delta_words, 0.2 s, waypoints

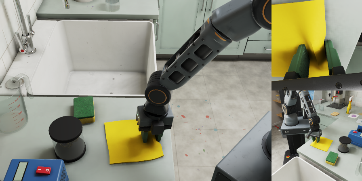R 50 694 577, -8 100 -1, 98 8 17, 31. Camera 709, 0 67 75, 100 -1 0

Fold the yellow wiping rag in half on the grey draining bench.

R left 1 down 2 near 1 cw 1 close 6
